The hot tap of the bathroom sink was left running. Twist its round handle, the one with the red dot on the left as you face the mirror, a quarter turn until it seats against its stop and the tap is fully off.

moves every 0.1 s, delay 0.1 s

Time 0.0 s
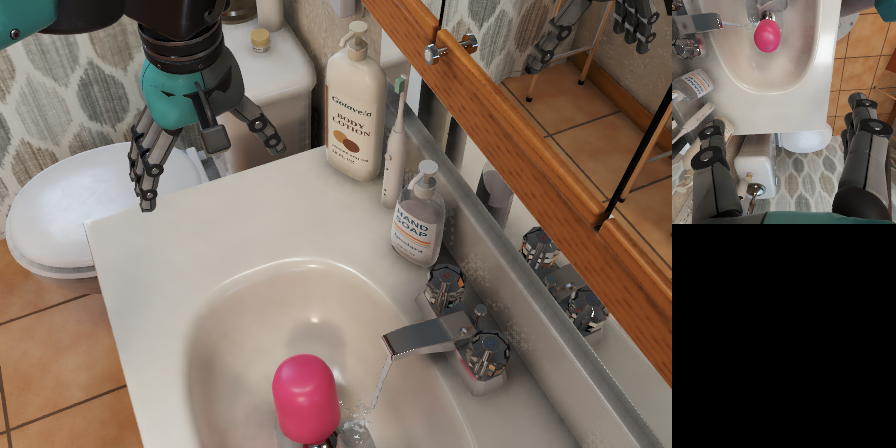C552 R473607353500600500409499459106t500436622i519562623m500562623r481562623

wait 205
R504504499501505500500t500502500i500498500m500498500r500498500
R510510499502510500500t500506500i500494500m500494500r500494500
R515517498503516500500t500509500i500491500m500491500r500491500
R519521497505521500500t500511500i500489500m500489500r500489500
R523526496506528500500t500510499i500489499m500489499r500489499
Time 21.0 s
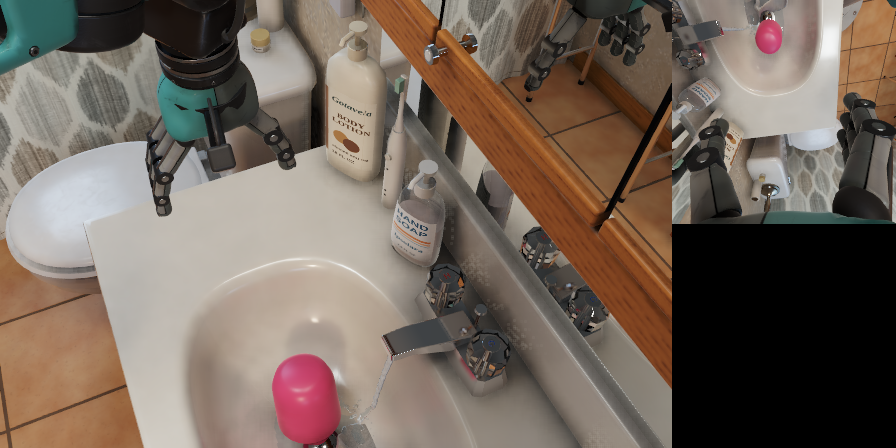C552 R476611353500600502404500472101t500441622i519557624m500557624r481557624

R527530495508534501500t500508499i500489499m500489499r500489499
R528532495509537503500t500506500i500490500m500490500r500490500
R527532494510539505500t500506500i500495500m500495500r500495500
R526531496511541507500t500506500i500494500m500494500r500494500
R526529497511541509500t500508500i500496500m500496500r500496500
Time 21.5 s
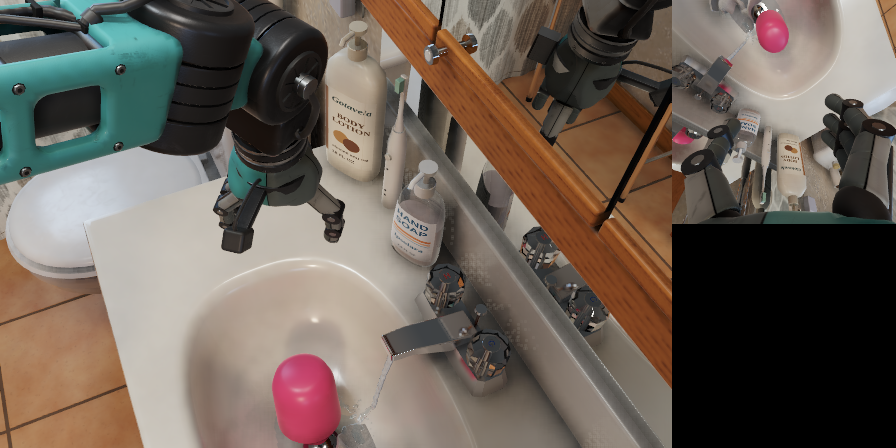C552 R490627351501599516406496533075t500452622i519542623m500542623r481542623

R526527498511541510500t500501500i500497500m500497500r500497500
R525524499511540511500t500512500i500491500m500491500r500491500
R525523499512540513500t500500499i500499500m500499500r500499500
R526523500512540514500t500503499i500501500m500501500r500501500
R527522501511539516500
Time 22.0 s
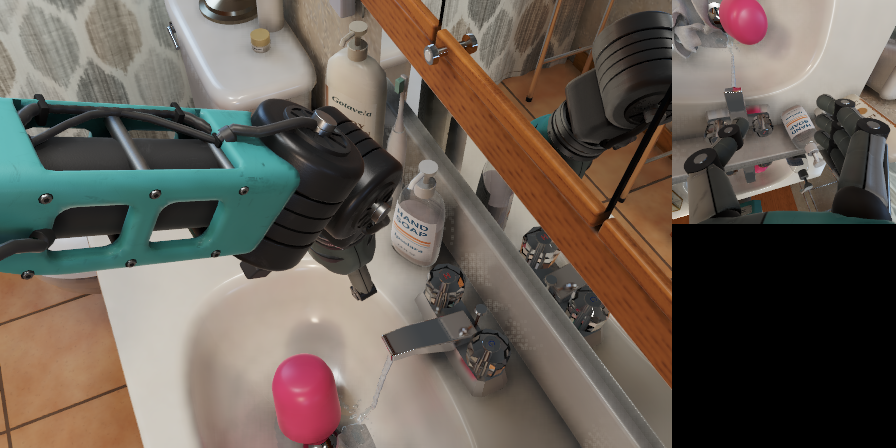C552 R504640350502594535456469584059t500461622i519535623m500535623r481535623

R528522501511538517500t500501500
R530521501512538518500
R530520501512537519500
R529519502512535520500
R528518502511532520500
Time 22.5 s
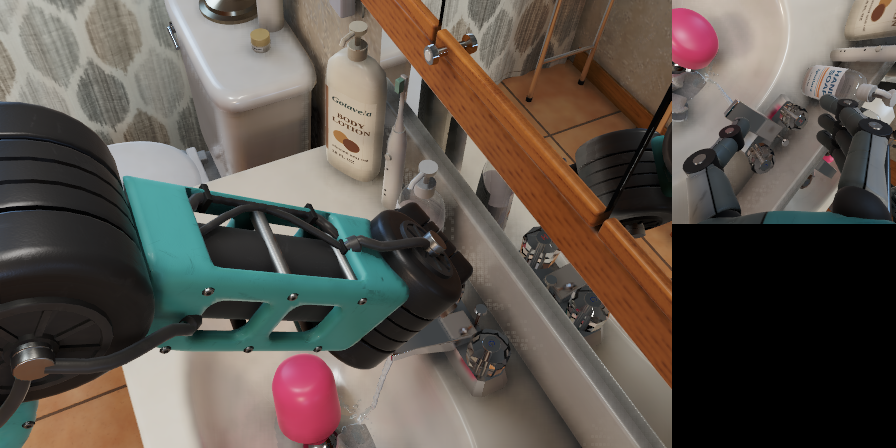C552 R519652351504585552531449580063t500460622i519538623m500538623r481538623

R527517501510528518500
R524516500508524516500
R520514500507520514500
R516512500506516512500
R512509500505511509500
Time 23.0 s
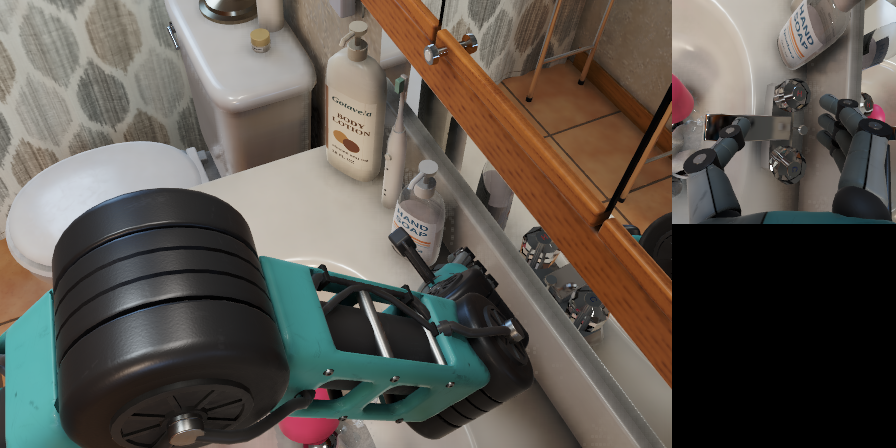C552 R533660351507577563579457544063t500461622i519538623m500538623r481538623

R508506500503508506500
R505503500
R501501501501501501500
hold
R500500500500500500500
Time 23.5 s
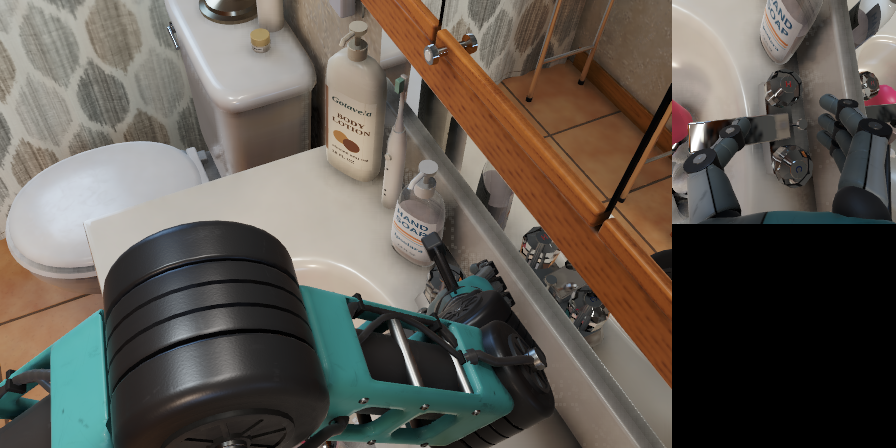C552 R537663351507574566587463532063t500461622i519538623m500538623r481538623

hold
hold
hold
hold
hold
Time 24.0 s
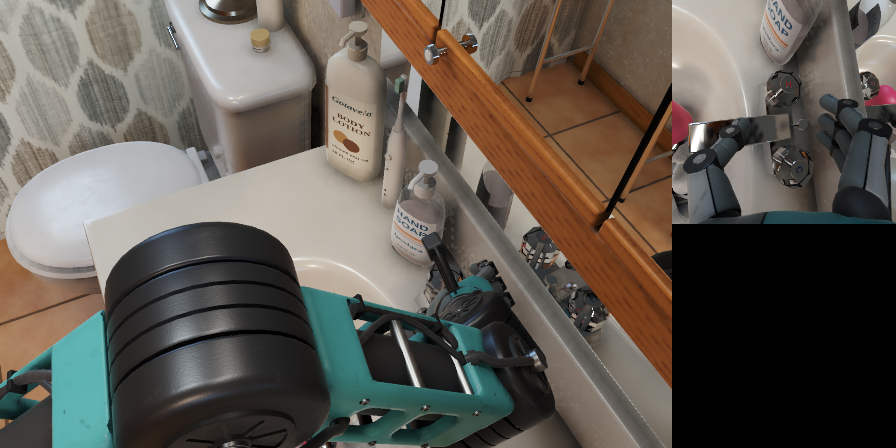C552 R537663351507574566587463532063t500461622i519538623m500538623r481538623

hold
hold
hold
hold
hold
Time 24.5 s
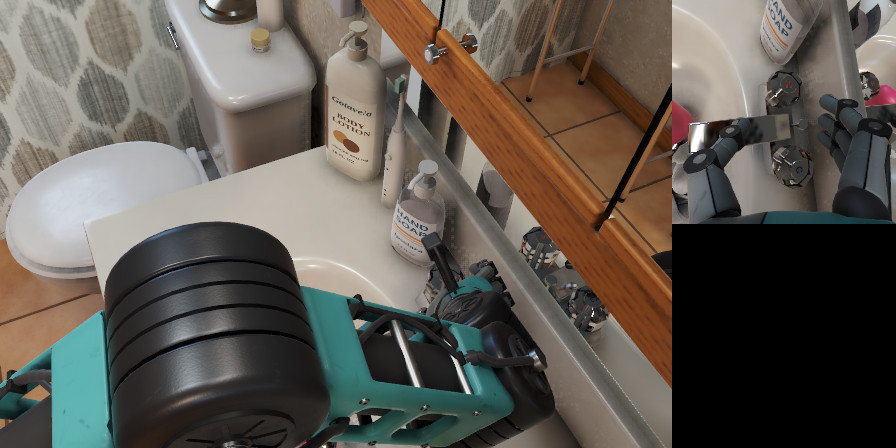C552 R537663351507574566587463532063t500461622i519538623m500538623r481538623

hold
hold
hold
hold
hold
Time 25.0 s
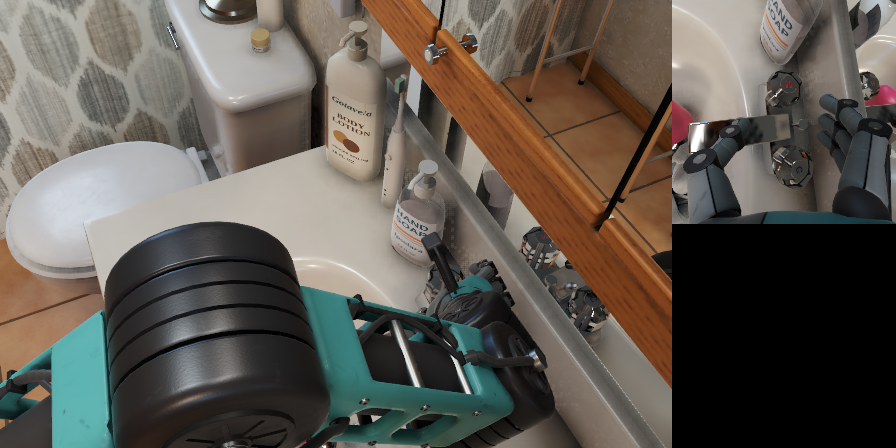C552 R537663351507574566587463532063t500461622i519538623m500538623r481538623

hold
hold
R500501501
R501507506500500501500
R501514512500500502500
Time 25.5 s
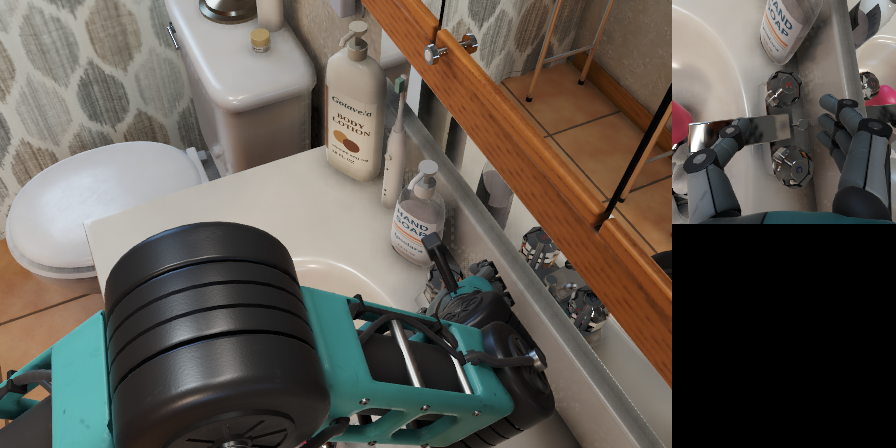C552 R537663351507574566587463532063t500461622i519538623m500538623r481538623

R502520517500500502500
R502522520500500502500
R502521520
R501517517
R501512512
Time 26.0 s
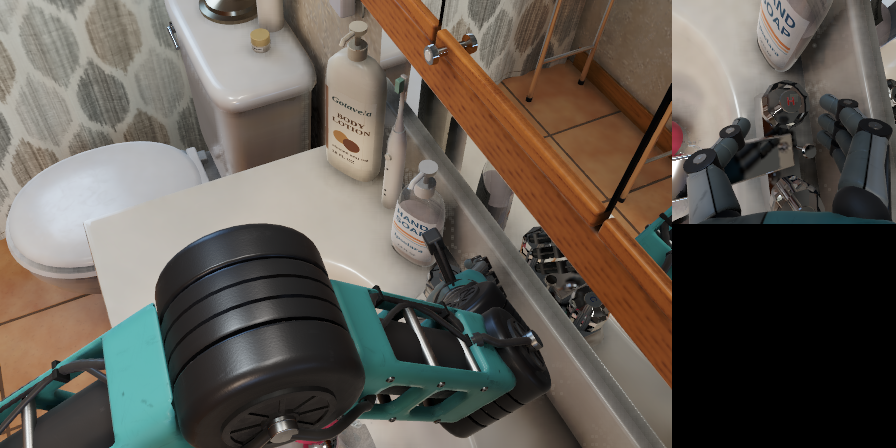C552 R538673360505575566588466532063t500461622i519538623m500538623r481538623

R501508508
R500505504
hold
hold
Rt500502500i500498500m500498500r500498500
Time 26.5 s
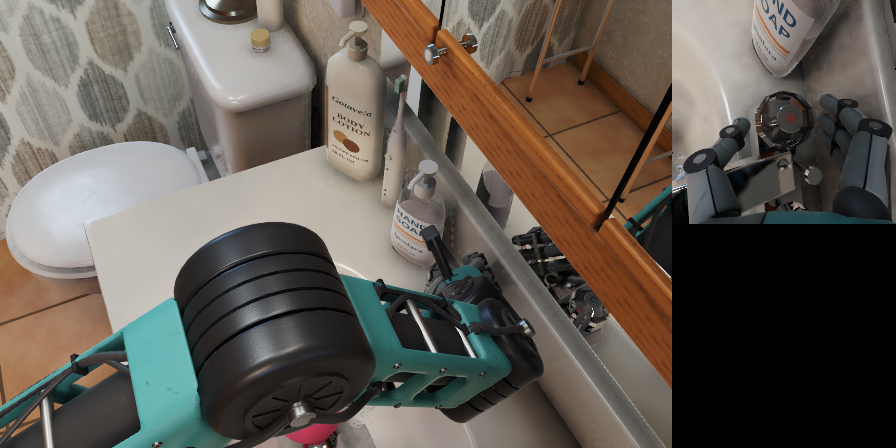C552 R538677364505575566588466532063t500461622i519538623m500538623r481538623

Rt500505500i500495500m500495500r500495500
hold
Rt500505500i500495500m500495500r500495500
Rt500505500i500495500m500495500r500495500
Rt500505500i500495500m500495500r500495500
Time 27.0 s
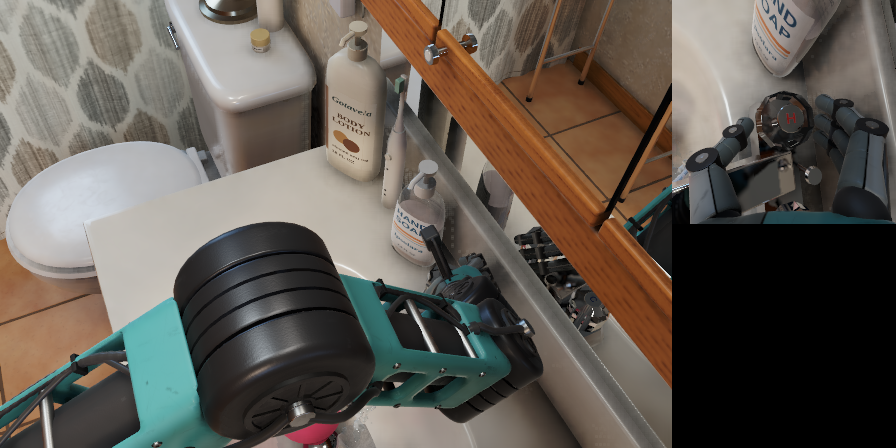C552 R538677364505575566588466532054t500465622i519534623m500534623r481534623

Rt500505500i500495500m500495500r500495500
Rt500505500i500495500m500499500r500495500
Rt500500499i500495500r500495500
Rt500499500i500495500r500495500
Rt500499500i500495500r500495500
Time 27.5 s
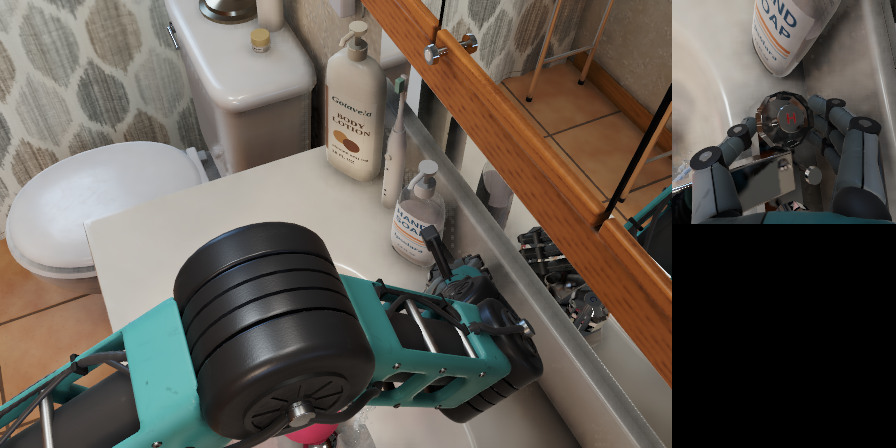C552 R538677364505575566588466532048t500469622i519527623m500531623r481527623

Ri500495500r500495500
Ri500495500r500495500
Ri500499500r500495500
Rr500495500
Rr500495500
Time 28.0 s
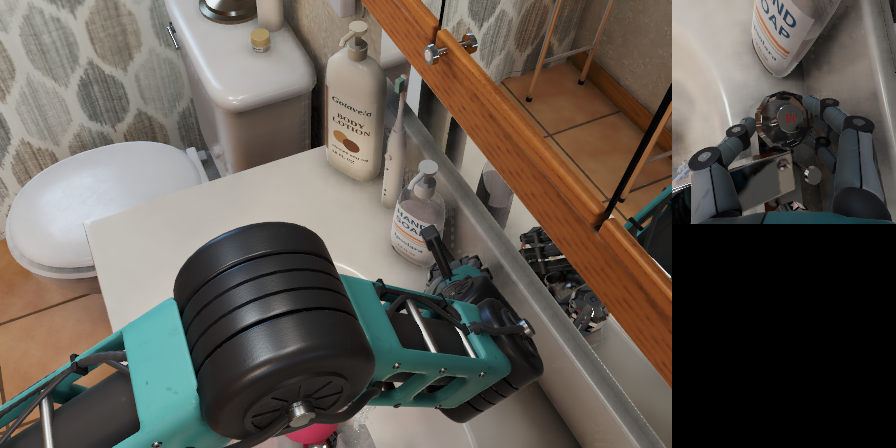C552 R538677364505575566588466532049t500467622i519523624m500531623r481520623

Rr500495500
R500500500500501500500t500502500i500498500r500499500
R499500500500503500500t500515497i500492498m500492499r500493498
R499500500500506500500t500526492i500486496m500486497r500488495
R499500500500510500500t500532488i500482494m500482496r500483493
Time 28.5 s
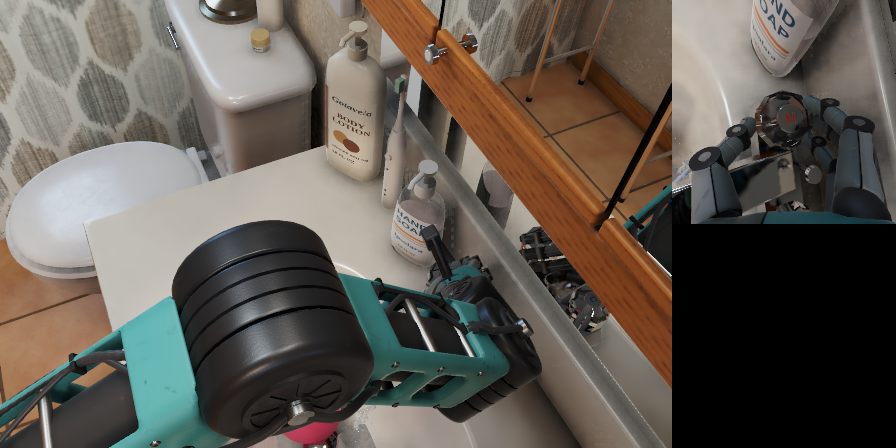C552 R538677364506575566589466530047t500469622i519523623m500531623r481517624

R498500500500514500500t500530489
R498499500500520500500t500530488i500481494m500481496r500482493
R497499501500524500500
R497499501500526500500
R497500502500527500500
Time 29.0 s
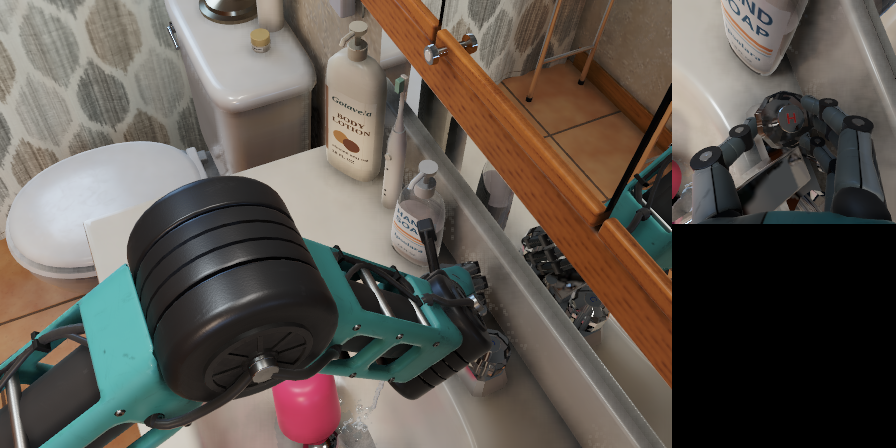C552 R537677364525575562594466503044t500471621i519521623m500530623r481515623

R497500502500527500500
R497500502500526501500
R497501503500526501500
R498501503500527500500
R498501503500527500500
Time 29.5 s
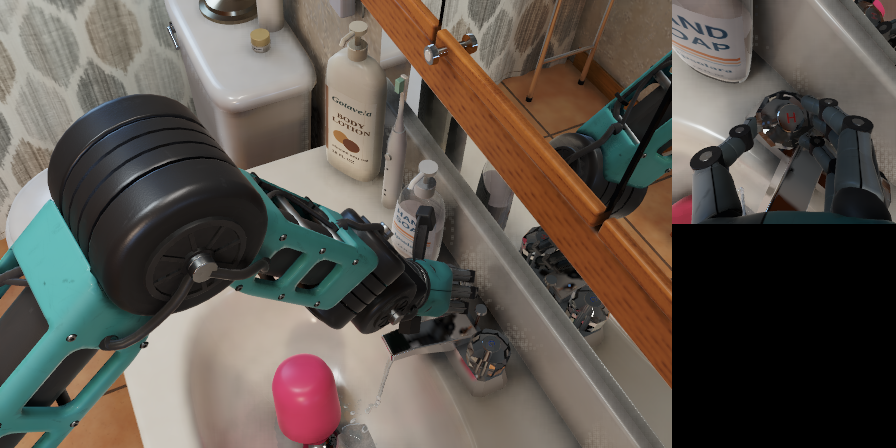C552 R536677364550575543585466459044t500471621i519522623m500530623r481515623

R498501504500527500500
R499500504500527500500
R499500504501526500500
R499500504501526500500
R500500504500526500500
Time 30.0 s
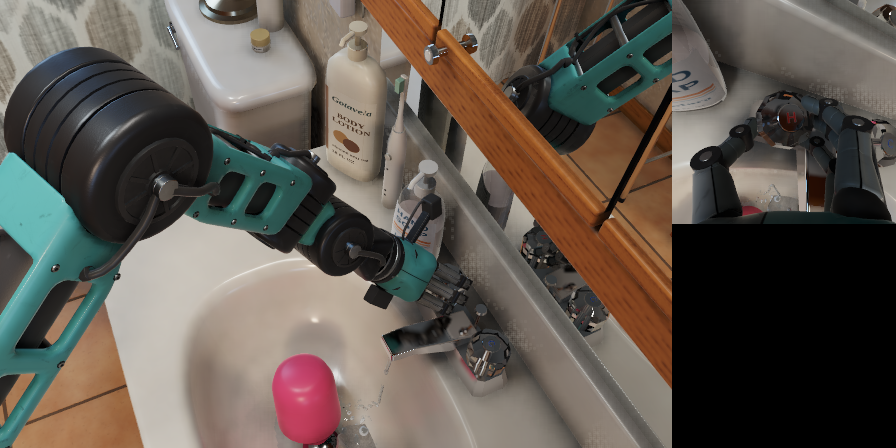C552 R535677365565575515556466425043t500472621i519522623m500530623r481515623

R500500504500524500500
R500500504500521500500
R501500503500517500500
R501500503501513500500
R501500502501510500500
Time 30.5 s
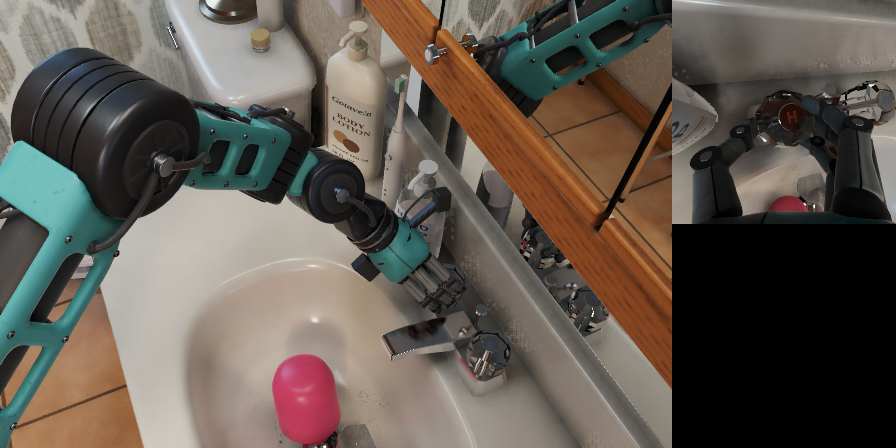C552 R534677366565575489524466409043t500472620i519522623m500530623r481516623

R501500501501507500500t500528490i500480493m500479495r500481492
hold
hold
hold
hold
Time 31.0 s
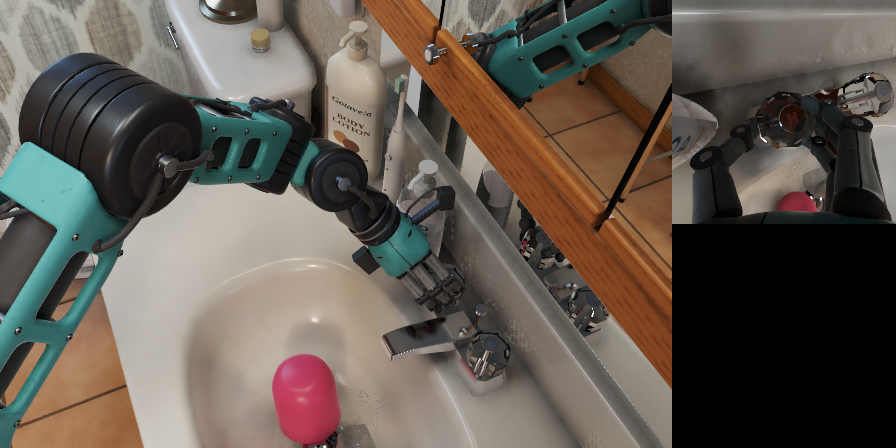C552 R535677366564575484517466407043t500473620i519521623m500531623r481517624

hold
hold
hold
hold
hold
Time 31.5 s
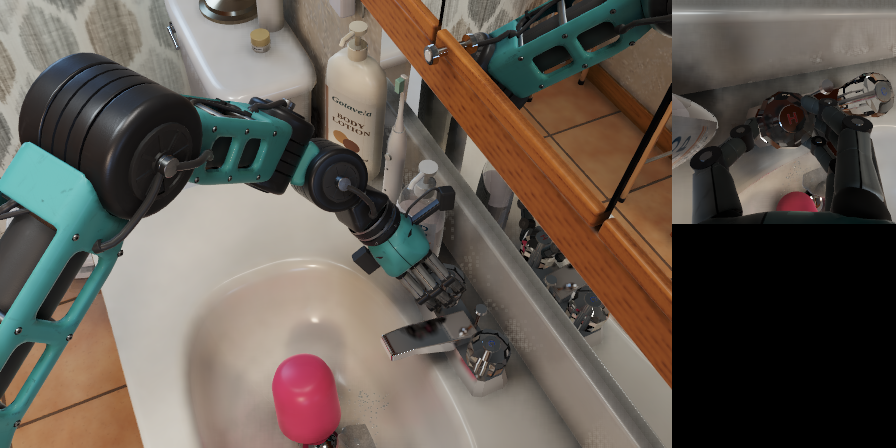C552 R535677366564575484517466407043t500473620i519521623m500531623r481517624

Rt500517496i500488497m500487498r500487496
Rt500503500i500498500m500498500r500498500
Rt500499500i500501500m500501500r500501500
R500501500500503499500
Rt500499500i500501500m500501500
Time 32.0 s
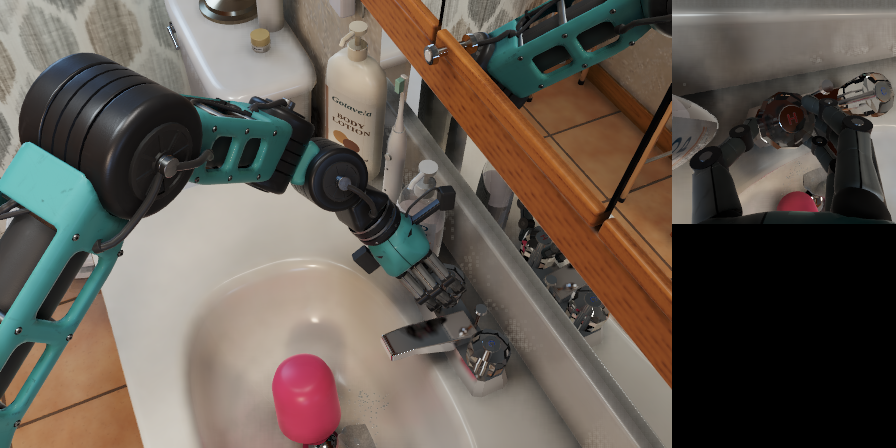C552 R535677366564575484516467407046t500471621i519522624m500532624r481519625

R500501500500501500500i500501500r500500499
Rt500496500i500504500m500504500r500503499
Rt500491500i500511499m500508499r500510498
Rt500487500i500517498m500510499r500519498
Rt500490500i500513499r500517499
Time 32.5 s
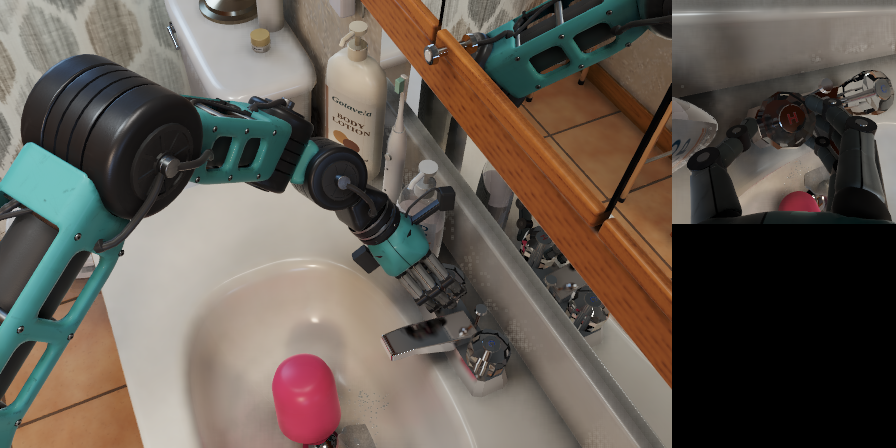C552 R535677366564575483514466407053t500468621i519527624m500536624r481522624

Rt500495501i500507500m500503500r500511500
Rt500499501m500499500
R499498500t500501501i500500501r500506501
R495494501i500499500m500497500r500507501
R489488503m500497500
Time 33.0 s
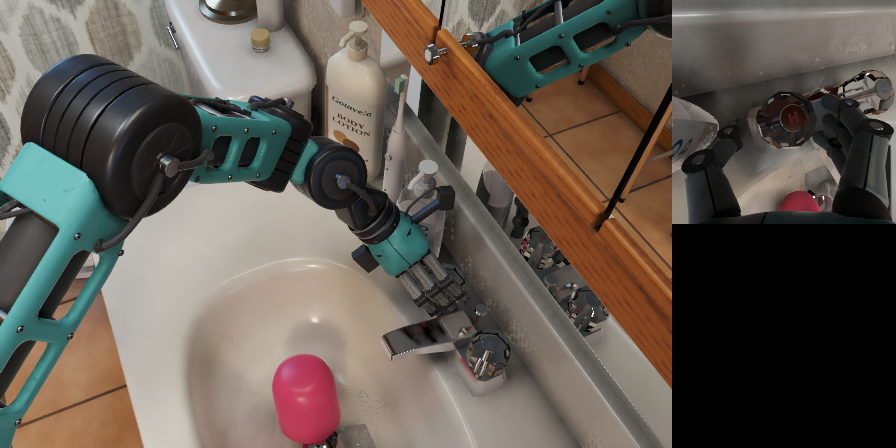C552 R535677366564575483514466407067t500459622i519539623m500541623r481535623

R481480505r500501500
R475472506r500499500
R470466508
R470464507
R473467506
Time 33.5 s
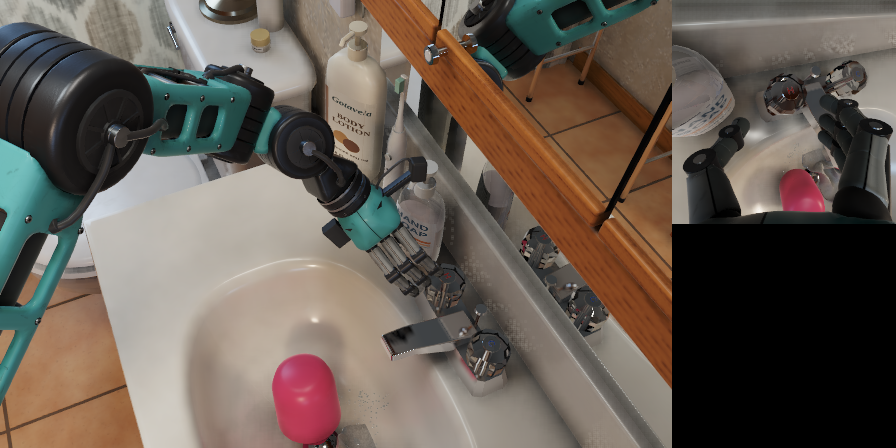C552 R524665369564575483514467407064t500460622i519538623m500539623r481539623

R479475504
R486483503
R492491502
R497496501
hold
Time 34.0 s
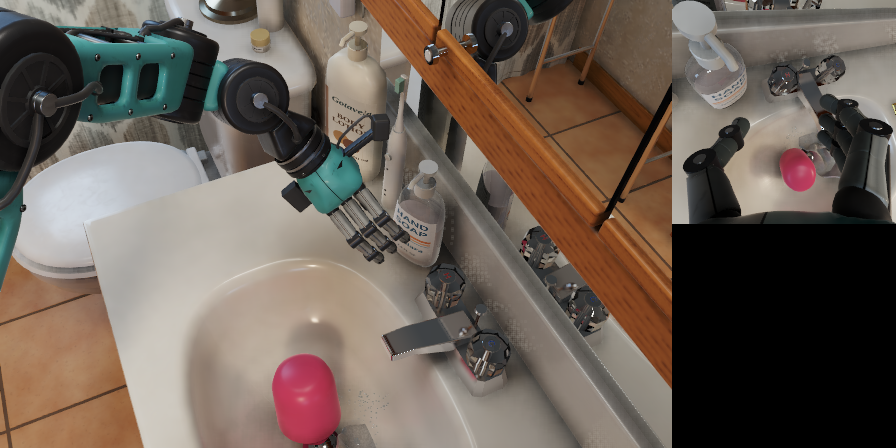C552 R514653371564575483514466407064t500460622i519538623m500539623r481539624

hold
hold
hold
hold
hold
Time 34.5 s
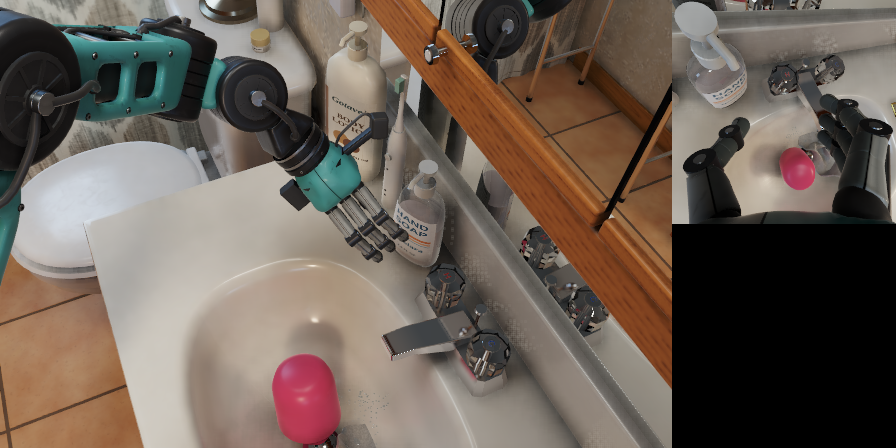C552 R514653371564575483514466407064t500460622i519538623m500539623r481539624

hold
hold
hold
hold
hold
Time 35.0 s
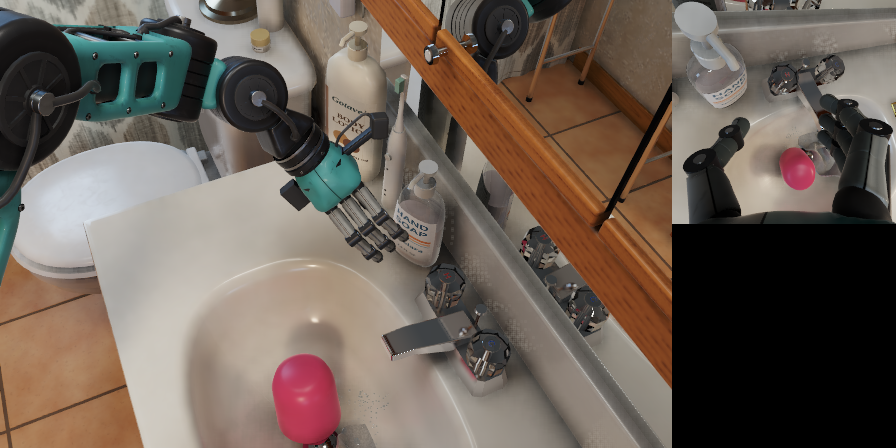C552 R514653371564575483514466407064t500460622i519538623m500539623r481539624

hold
hold
hold
hold
hold
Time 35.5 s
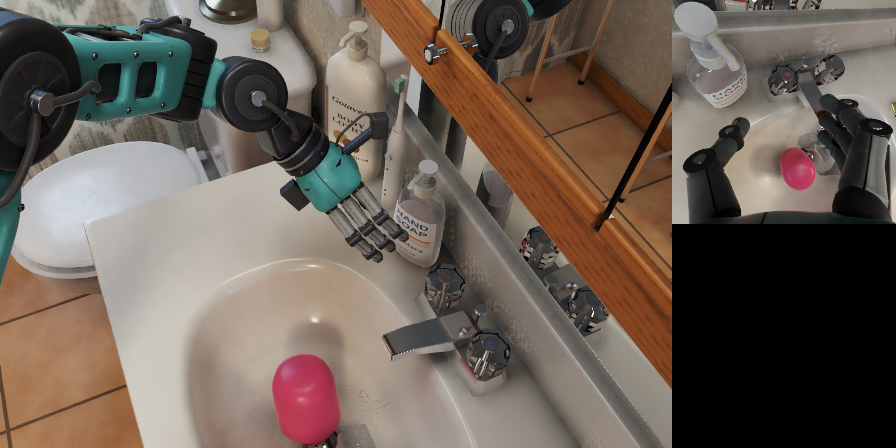C552 R514653371564575483514466407064t500460622i519538623m500539623r481539624

hold
hold
hold
hold
hold
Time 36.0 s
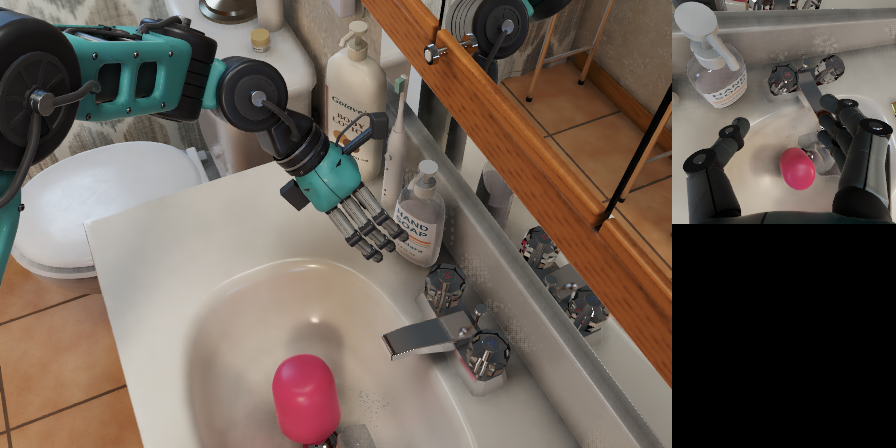C552 R514653371564575483514466407064t500460622i519538623m500539623r481539624

hold
hold
hold
hold
hold
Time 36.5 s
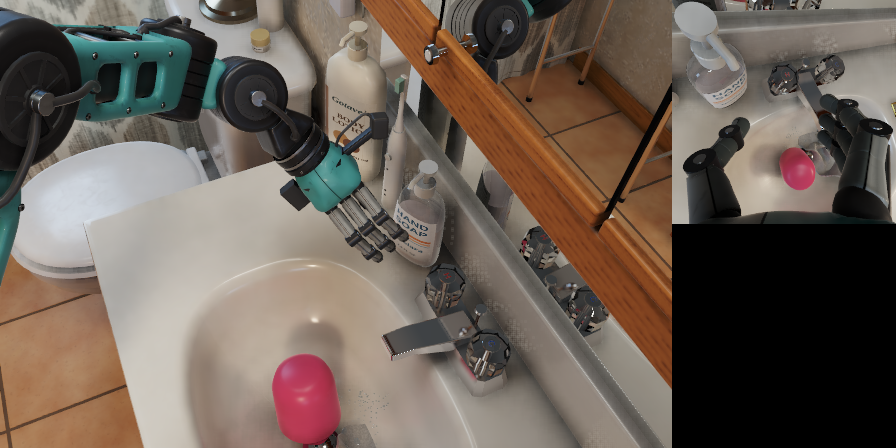C552 R514653371564575483514466407064t500460622i519538623m500539623r481539624

done
